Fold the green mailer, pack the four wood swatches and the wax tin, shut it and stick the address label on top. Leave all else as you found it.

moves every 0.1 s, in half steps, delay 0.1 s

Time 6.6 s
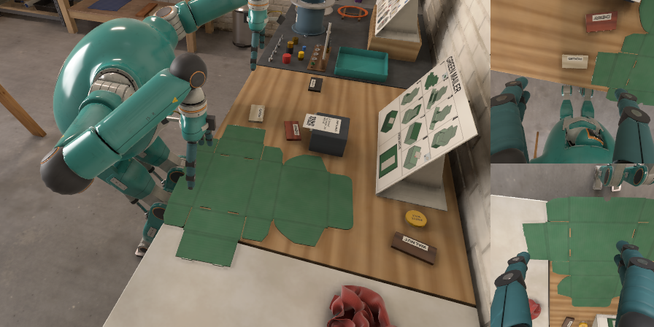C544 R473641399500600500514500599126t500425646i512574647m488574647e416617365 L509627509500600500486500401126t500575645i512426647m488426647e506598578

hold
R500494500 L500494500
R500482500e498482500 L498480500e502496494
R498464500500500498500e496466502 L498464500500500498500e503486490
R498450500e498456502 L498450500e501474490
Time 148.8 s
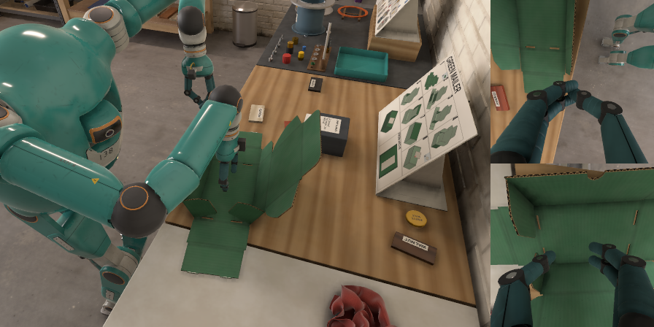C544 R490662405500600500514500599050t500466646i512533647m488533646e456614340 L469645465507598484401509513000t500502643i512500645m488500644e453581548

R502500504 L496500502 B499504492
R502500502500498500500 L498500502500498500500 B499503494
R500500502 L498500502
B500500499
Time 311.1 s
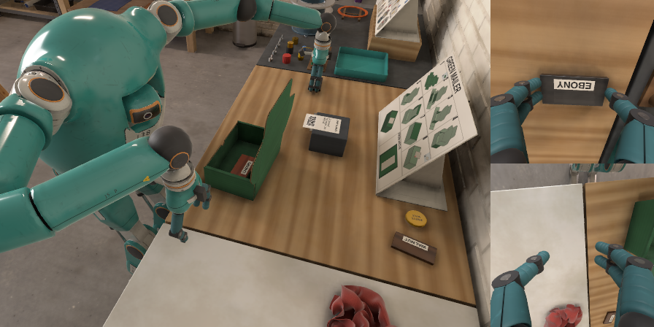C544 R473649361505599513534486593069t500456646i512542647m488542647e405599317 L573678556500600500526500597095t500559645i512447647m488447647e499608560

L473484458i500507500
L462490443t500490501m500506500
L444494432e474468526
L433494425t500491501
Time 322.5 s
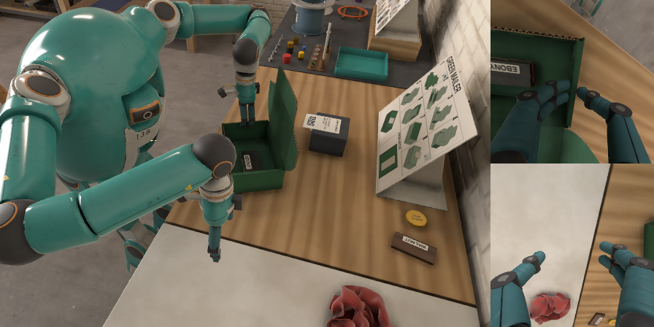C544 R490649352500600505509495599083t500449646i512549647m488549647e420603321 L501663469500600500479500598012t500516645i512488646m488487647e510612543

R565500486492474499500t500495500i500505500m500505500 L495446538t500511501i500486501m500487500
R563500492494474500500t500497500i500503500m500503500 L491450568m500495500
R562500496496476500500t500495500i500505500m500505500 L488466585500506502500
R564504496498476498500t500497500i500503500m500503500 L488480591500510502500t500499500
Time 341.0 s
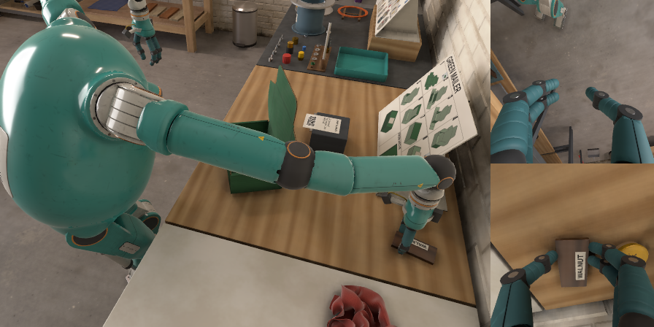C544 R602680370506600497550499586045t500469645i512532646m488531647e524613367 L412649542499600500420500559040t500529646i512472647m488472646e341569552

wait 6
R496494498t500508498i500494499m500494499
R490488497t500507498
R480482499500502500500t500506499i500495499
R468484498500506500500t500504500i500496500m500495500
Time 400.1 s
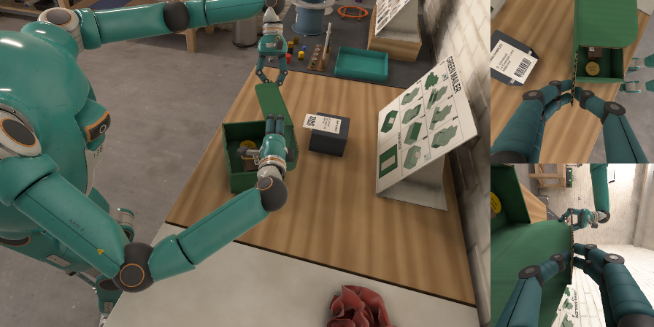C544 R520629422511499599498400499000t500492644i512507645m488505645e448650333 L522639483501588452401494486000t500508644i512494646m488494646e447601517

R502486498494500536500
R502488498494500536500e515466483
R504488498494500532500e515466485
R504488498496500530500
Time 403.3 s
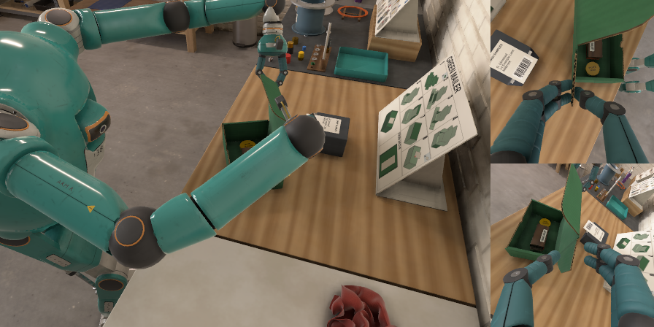C544 R529624404507563578588459525036t500473645i512526647m488526647e462609325 L522639483501588453401494486000t500508644i512494646m488494646e447601517

R516504499474510522500
R516506499475510520500
R514508501477510520500
R512512501476510522500
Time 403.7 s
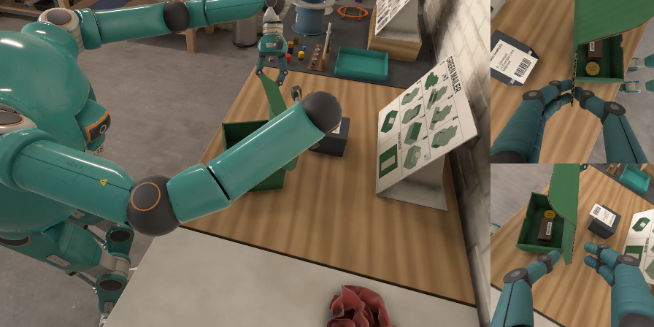C544 R532625403501576565595478524036t500473645i512526647m488526647e467602334 L522639483501588453401494486000t500508644i512494646m488494646e447601517

R508514501474510522500
R506516502477508518500
R504520504481506515500i500499500m500499500
R499526510487506511500t500501500
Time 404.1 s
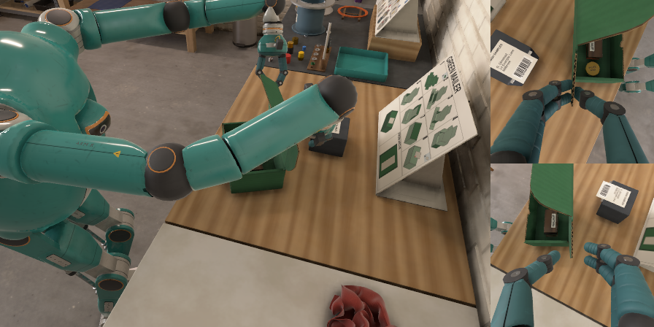C544 R534628403492585551598498519036t500473645i512526647m488526647e471596347 L522639483501588453401494486000t500508644i512494646m488494646e447601517

R497528512491504507500
R497520508
R500508504498500502500
R500500500
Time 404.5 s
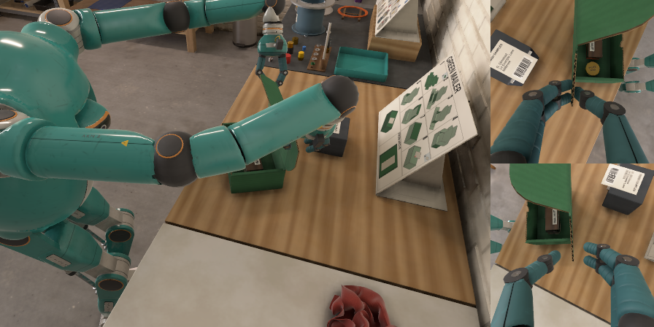C544 R533633405487588546598505517034t500474645i512525647m488525647e472597353 L522639483501588452401494486000t500508644i512494646m488494646e447601517

hold
R500502500t500503500i500497500m500497500
R500512504t500505499i500496499m500496499 Li500521488m500520489
R499520510t500502500i500497500m500497500
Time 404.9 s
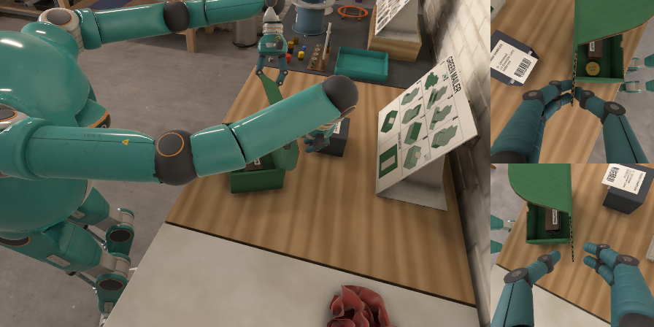C544 R533634405487588545598506516033t500474645i512524647m488525647e472596353 L522639483501588452401494486000t500508644i512494646m488494646e447601517

R499524514t500503499i500497499m500497499
R497524514t500512496i500491497m500491497
R495516510t500502500i500498500m500498500
Rt500509497i500493498m500493498
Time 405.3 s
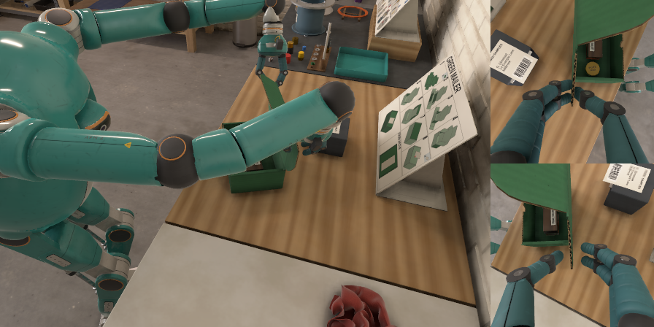C544 R533638408487588545598506517022t500480644i512519646m488520645e472599354 L522639483501588452401494486000t500508644i512494646m488494646e447601517

Rt500496503i500502502m500502502
Rt500503500i500498500m500498500
Rt500497503i500501502m500501502
Rt500502501i500497501m500497501
Rt500502501i500497501m500497501
Rt500502500i500498500m500498500
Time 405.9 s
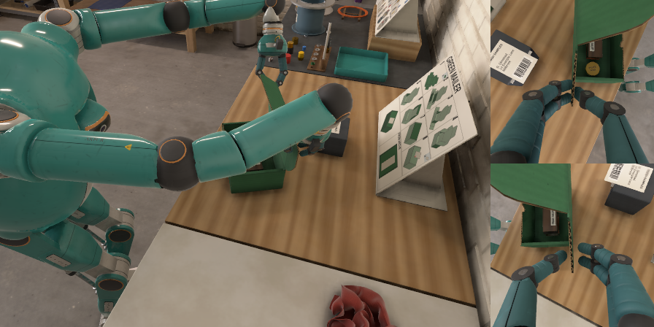C544 R533639408487588545598506516016t500483645i512516647m488516646e472600353 L522639483501588452401494486000t500508644i512494646m488494646e447601517

Rt500511496i500492497m500492497
Rt500502500i500498500m500498500
Rt500506498i500495498m500495498
Rt500509496i500492497m500492497
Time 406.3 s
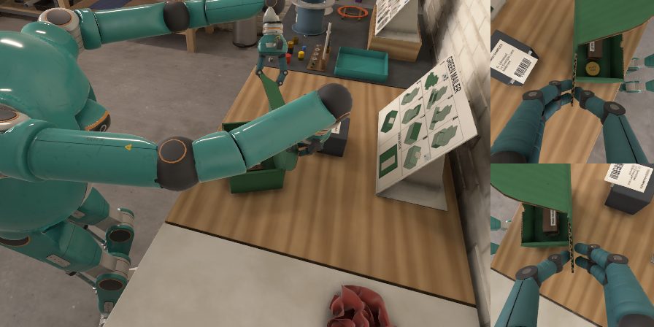C544 R533639408487588545598506516003t500490644i512511645m488511645e472600353 L522639483501588452401494486000t500508644i512494646m488494646e447601517

Rt500518490i500484493m500485493
Rt500523486i500481491m500481491
Ri500483492m500483492
Ri500483492m500483492
hold
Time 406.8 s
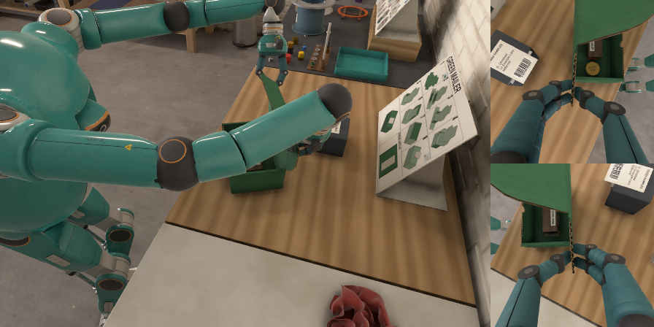C544 R533639408487588545598506516000t500493643i512507644m488507644e472600353 L522639483501588452401494486000t500508644i512494646m488494646e447601517

Rt500521487
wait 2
R496500500500510500500 L496498500500492500500
R492500497500518500500e493500459 L492498499502482500500
R488498497498524500500 L488498497502476500500
R486498499498528500500 L488498495502472500500
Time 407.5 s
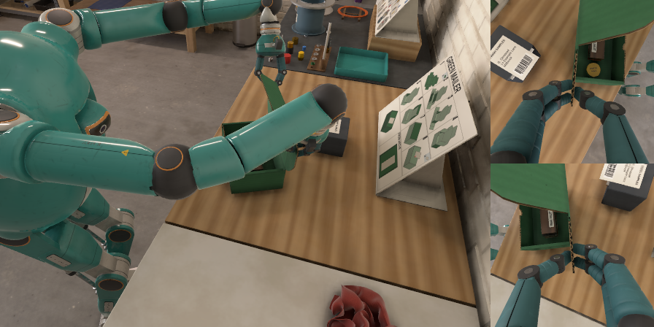C544 R532639408491588546600506508000t500493643i512507644m488507644e471600349 L521639482505588454403494478000t500508644i512494646m488494646e446602520

R486500501498530500500 L488500495500470500500
R486498503500532500500 L488498495500468500500
R486500505500534500500 L486500493502466500500
R482500505500536500500 L485500491502464500500
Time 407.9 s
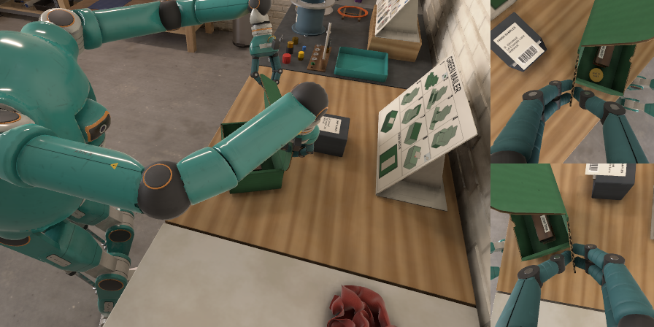C544 R529639408503589545599505484000t500493643i512506644m488508645e469601339 L518639482516589457410495456000t500507644i512495646m488493646e440604529

R482500507498536500500 L485500487500464500500
R483498509498536500500 L487500485500462500500
R485500511500536500500 L489500485500462502500
R485500513500538500500 L491500483500464502500
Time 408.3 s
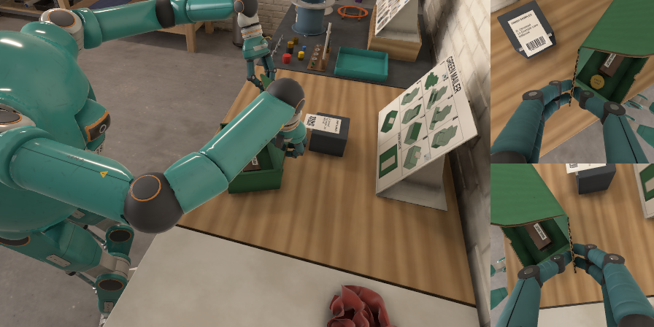C544 R526639409515590541591504458000t500493642i512507645m488508645e466600333 L515639480527590465426496433000t500507644i512494646m488492646e436605534

R485500513500538500500t500520488m500481491 L493500484502464500500
R485500513498536500500 L493500484502464500500
R489500513498532502500e502486502 L493500484500466500500e502490500
R491500513500528502500 L495502484500472500500e502490498
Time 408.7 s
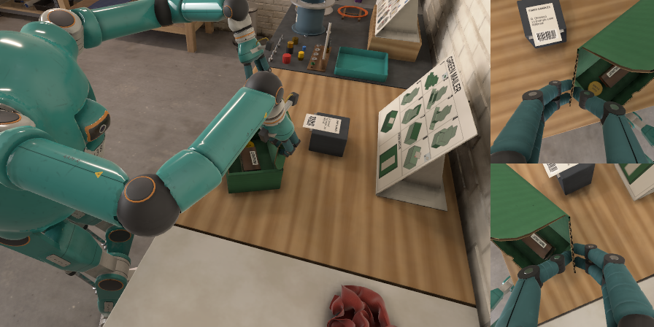C544 R523639410526590535576503435000t500493642i512507645m488508645e465599330 L513639478535590474446497416000t500507644i512494646m488493646e435604536

R495502510500516500500 L499502488500484500500
L500502494
hold
hold
R497502508500512500500 L499502492500488500500
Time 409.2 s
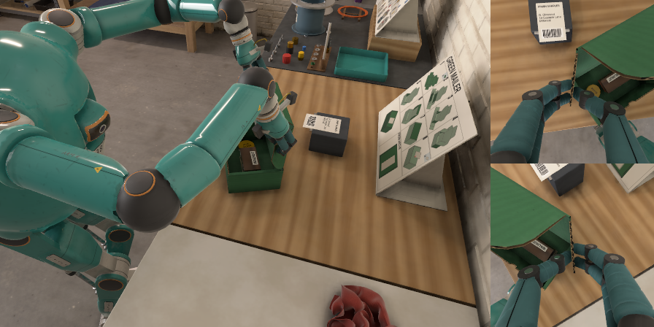C544 R522639411529590532569503427000t500493642i512507645m488507645e465597331 L513639477538590478456497410000t500507644i512494646m488493646e435603536

R493502514498526500500 L497500486500474500500
R491502517498534500500 L497500484502466502500
R493500518498536500500 L497500482502464502500
R493502518498536500500 L499500482502464500500t500476486m500522489
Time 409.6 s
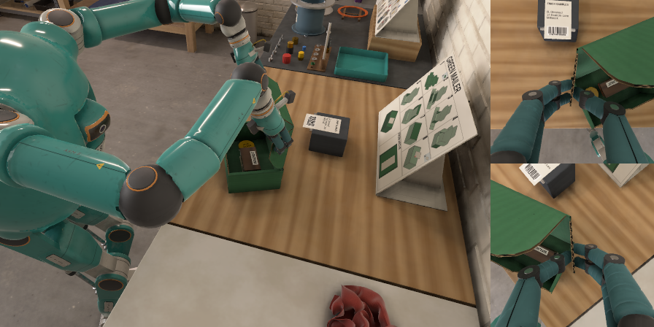C544 R521638413534590526556502417000t500493642i512507645m488507645e466596333 L512639475540590485471497404000t500507644i512494646m488493646e436602534

R493502518498536500500 L499500480502462500500
R493502520498538500500 L501502480502462500500
R495502518498536500500i500482491 L501500482502464500500
R497502518498532500500 L503500484502466500500
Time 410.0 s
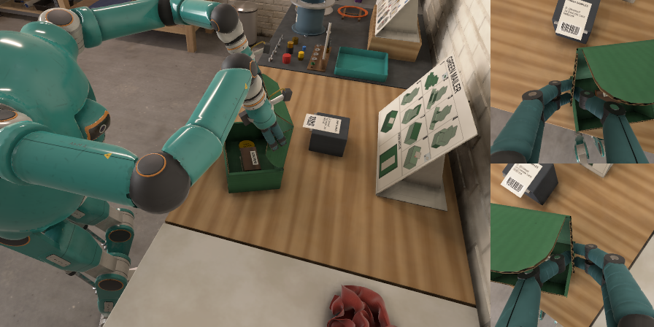C544 R520638415540591514531501405000t500493642i512507645m488507645e468595339 L511639472542591498498499400000t500507644i512494646m488493646e440601529

R499502516498530500500 L505500486502470500500
R501502514498526500500e508492533 L505500488502474500500e518490473
R501502512498522500500 L503500488502478500500
R499502508500514500500 L503500492500486500500
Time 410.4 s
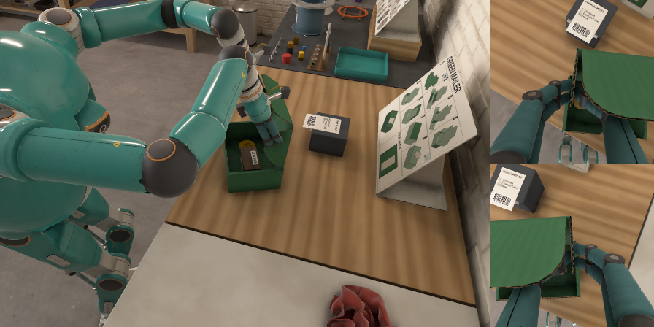C544 R519638418542591504509500400000t500493642i512507645m488507645e470594346 L512639469541591509521500402000t500507644i512494646m488493646e444600523

hold
hold
R502500502
R500502502 L500502498
R494504502500500494500 L494504498501500492500
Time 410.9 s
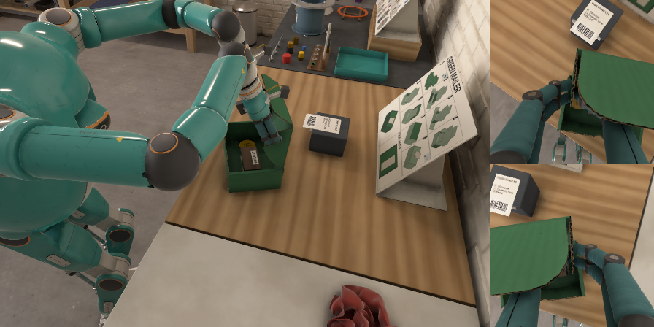C544 R519638419542591501503500400000t500493643i512507645m488507645e471593348 L512639468541591512527500404000t500507644i512494646m488493646e445600521

R486506499501500486500 L486506497503500486500
R478508499501498482500 L480510499503500482500
R476512500501498478500e497540482 L476512498501500478500
R476514500504498474500e497586488 L474516496502502474500e483542521
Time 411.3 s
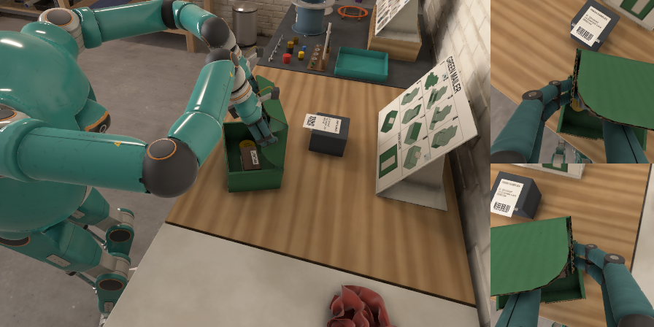C544 R516640418552586502503500400000t500493643i512507645m488507645e470594345 L509640468550586513527499404000t500507644i512494646m488493646e444601524

R476514498504500474500e493610491 L474518496504502472500e485580511
R474516496504500472500t500520489i500481490e488606497 L474520494504500472500e484596503
R476518496502500472500e484592499 L474522494504500472500e480592499
R476520496502500472500e480580499 L474522494504500472500e476584498
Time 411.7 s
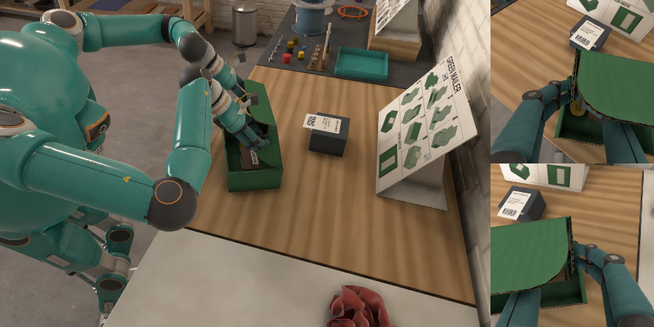C544 R511642418568574504503503400000t500493643i512507645m488507645e469614343 L504643467567573515526496403000t500507644i512494646m488493646e440615527

R478520499504500472500e478570497 L476524496504500474500e474576498
R482522499504500472500e478562497 L480524497504500474500e472566498
R484522499502500474500e478556499 L482524497504500476500e472560500
R486520499501500478500e478550497 L484524499503500478500e472550500
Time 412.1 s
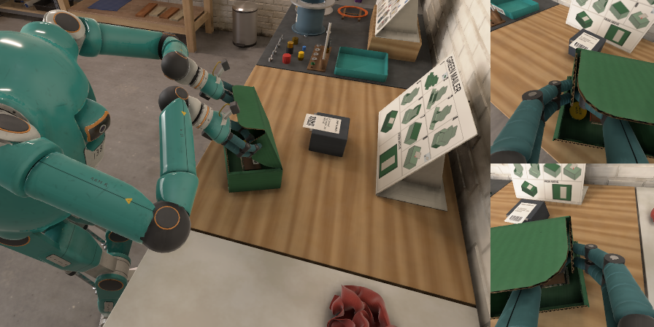C544 R506646417581559506504505400000t500493643i512507645m488507645e464629342 L499646467580558516525493403000t500507644i512494646m488493646e435630527

R486518497501500482500e480542497 L486520499503500482500e476542500
R492510497501500488500e488524497 L492514499501500490500
R498504500 L498508500500500496500
hold
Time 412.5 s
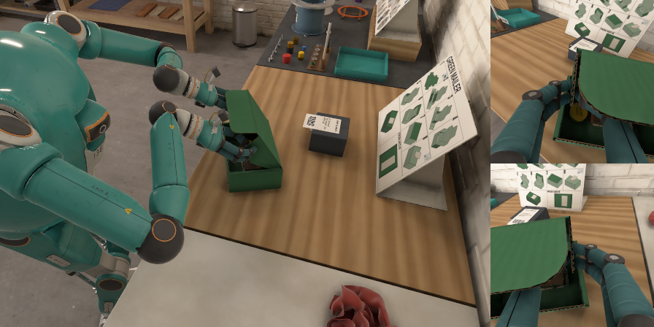C544 R504648417587549506504505400000t500493643i512507645m488507645e461637341 L497649467585550517524491403000t500507644i512494646m488493646e430639527

hold
R496508500501500492500e490516499 L498512500501500492500e488518497
R492516499501500484500e480532497 L492520497503500486500e476536496
R490520501501500482500e476538496 L488524497503500482500e472542496
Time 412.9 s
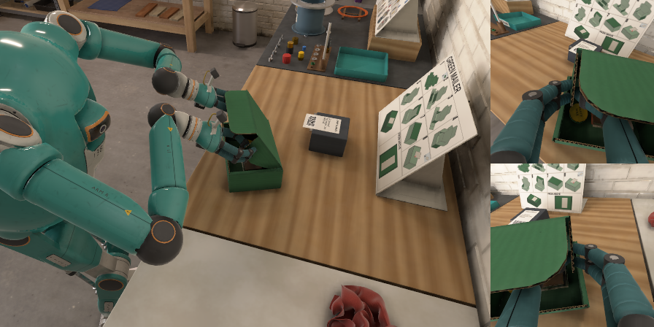C544 R503649417589546506504505400000t500493643i512507645m488507645e460638341 L496650467587546517524491403000t500507644i512494646m488493646e429640527

R492518501503500482500e476536496 L490522497503500482500e468540498
R492518501503500480500e474538494 L492522499501500482500e466542498
R492518499503500480500e472538494 L492520497501500482500e464542496
R492520501503500482500e472536494 L494522498503500482500e466540496
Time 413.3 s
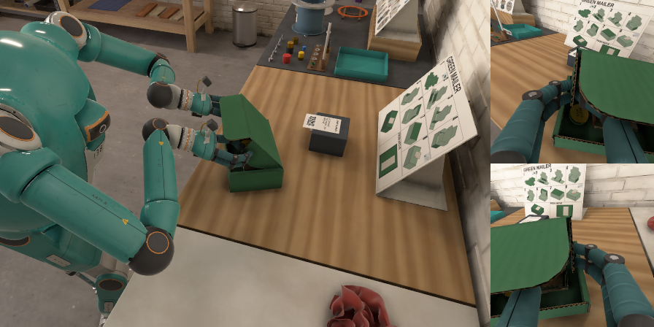C544 R502653417594533507505506400000t500493643i512507645m488507645e455646340 L494653466592534518523489403000t500507644i512494646m488493646e423649527

R492516501501500486500e474530496 L496518500503500486500e468532496
R496510502501498492500e484518497 L496512500503500492500
hold
hold
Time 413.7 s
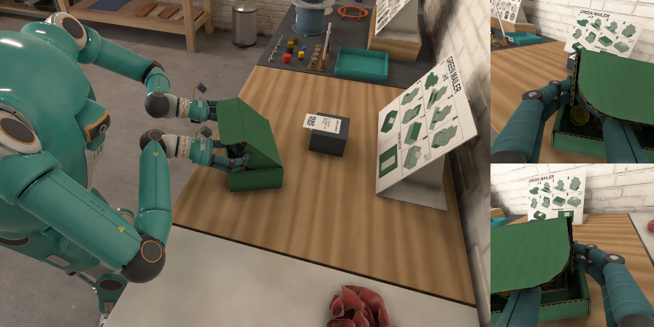C544 R500655417597525507506507400000t500493643i512507645m488507645e450652339 L493656466595525518522489403000t500507644i512494646m488493646e417655526

Lt500475485i500522487m500521489
Rt500515492i500485492m500486493
R500500500t500505498i500495498m500495498e494506500
R500500498t500499500i500501500m500501500e490512499
R498498496t500498500i500502500m500502500e488514499
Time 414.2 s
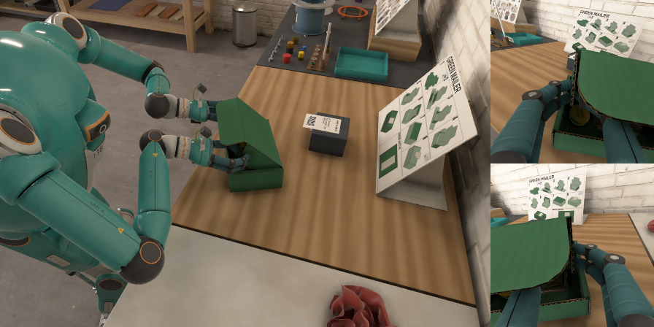C544 R500655417596525508506507400000t500492644i512508645m488508645e449653339 L493656466595525519522489403000t500507644i512494646m488493646e417655526

R492498493t500500499i500499500m500499500e484516499
R478496495t500499500i500500499m500500499e476524502
R466494494t500497500i500503500m500502499e468534506
R463492485498502502500t500492501i500509500m500507500e464534502
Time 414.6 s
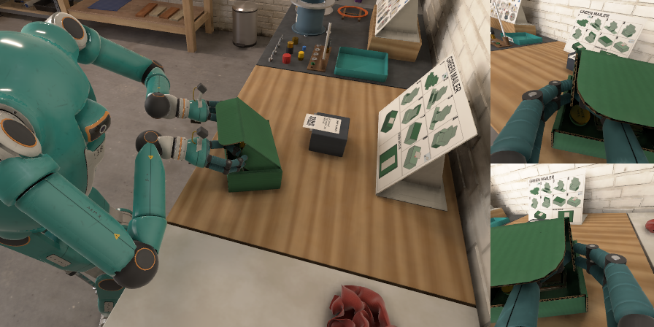C544 R497654416596525508506507400002t500491643i512510645m488511646e445657339 L493656466595525518522489403000t500507644i512494646m488493646e417655526

R470488470t500494502i500507501e460530491
R490484443493504508500t500495501m500505501e454524471
R509482418487502513500t500497501m500502501e451520457
R526476418485494517500m500500501e463504451
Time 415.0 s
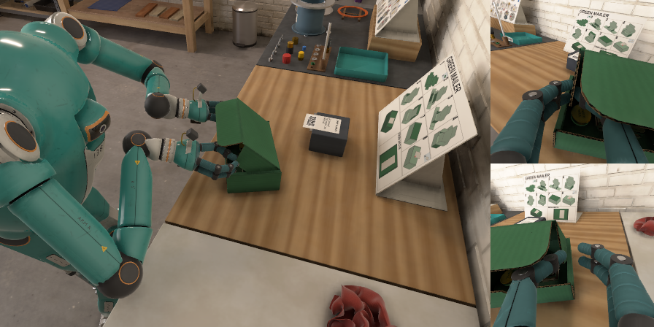C544 R493651407595530505505503400018t500482646i512517646m488517646e437663336 L493656466595526518521489403000t500508644i512495645m488492647e417655526

R532476434485486519500t500499500i500502500m500501500e489482449 Li500520489m500523488
R531472462485480519500m500501500e517460457 L502500502
R521474487485476517500
R510482499491484509500t500499500
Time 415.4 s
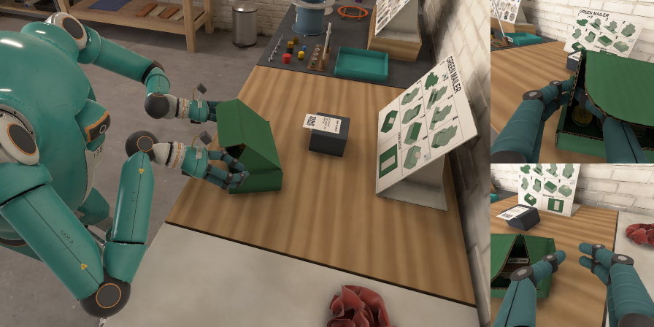C544 R498646395589544512516493402019t500481645i512518646m488518646e434660326 L493656466595525518522489403000t500507644i512495646m488492647e417655526

R504494500498494504500
hold
hold
R502492500496494504500t500499500m500501500
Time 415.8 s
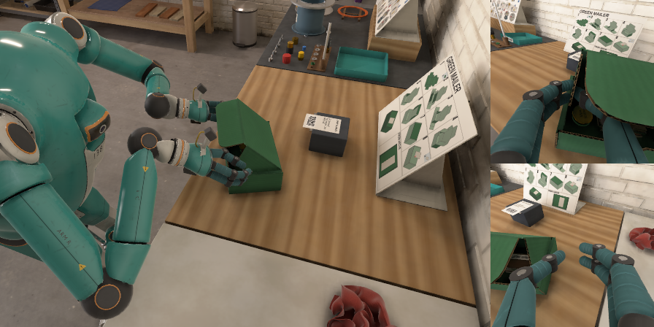C544 R499645395587547515522492403020t500481645i512518646m488518646e436657324 L493656466595525518522489403000t500508644i512495646m488492647e417655526

R504484500491488509500t500498500i500501500m500502500
R508478499489482513500
R510478499487476517500t500498500i500502500m500502500
R510476501485474517500
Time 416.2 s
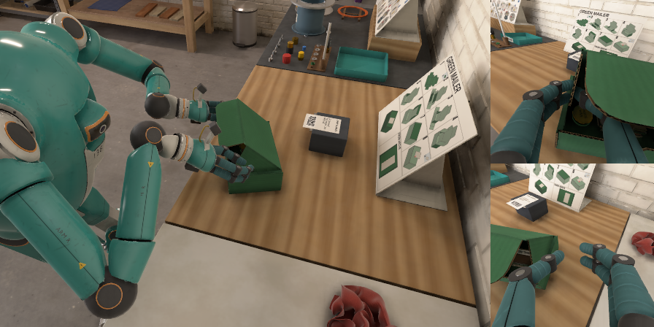C544 R500642395581554521532487406023t500479645i512519646m488520646e439652322 L493656466595525518522489403000t500508644i512495646m488492647e417655526

R508476503485472519500t500498500i500503500m500502500e533448488
R508476503485472519500m500502500
R506474504485472519500t500496500i500504500m500504500
R505476510485472519500 Li500519489m500524487
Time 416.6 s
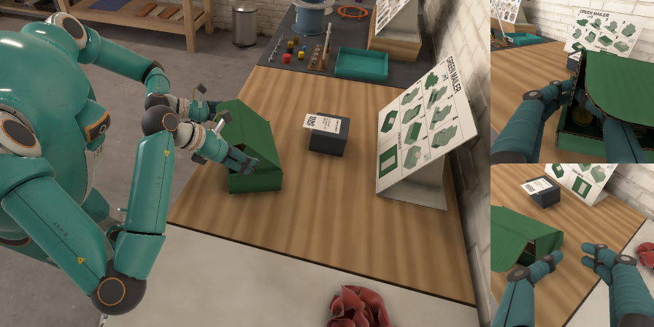C544 R501637395568567529553483417028t500477645i512522646m488522646e446642320 L493656466595525518522490403000t500508644i512495646m488492647e417655526

R505476518483472519500t500496500i500504500m500504500
R502476524483474519500t500497500m500503500
R498476530485472519500t500496500i500504500m500504500e540444525
R498478536485472519500i500504500m500504500e539434523
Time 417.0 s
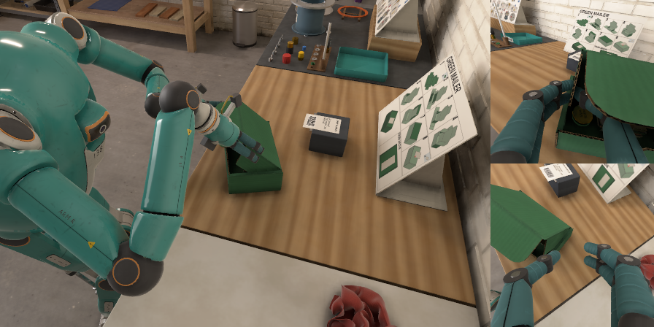C544 R502632400551580532571483432036t500473645i512526646m488526647e454632324 L493656466595525518522490403000t500508644i512495646m488492647e417655526

R497482538485474519500t500496500i500504500m500504500e536432526
R497486538485474519500t500496500i500504500m500504500e534438532
R499492538485472519500t500496500i500504500m500504500e532444536
R501496540485472519500t500497500e527448540
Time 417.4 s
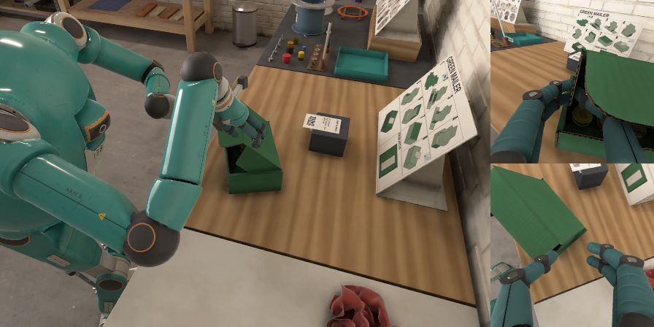C544 R501628408532589531585487449045t500468645i512530646m488530647e462618329 L493656466595525518522489403000t500508644i512495646m488492647e417655526

R501498538485472519500t500496500i500504500m500504500e525448544
R499500538485472519500e523452546
R497506538485472519500t500496500i500504500m500504500e521458549 L500502500498500500500
R499504540485474517500e518458555
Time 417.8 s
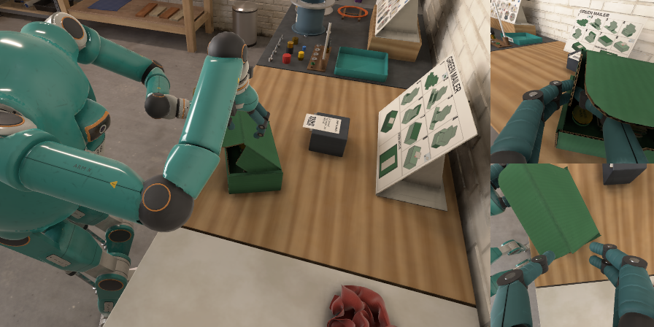C544 R500628416512596525595496470053t500464645i512534646m488534647e468607338 L493656466595525518522489403000t500508644i512495646m488492647e417655526

R499506542485474517500t500497500i500504500m500504500e516458561
R497510544483472519500e513460569
R497510546485472519500t500498500e511462575
R497514550485474517500t500498500e507462579
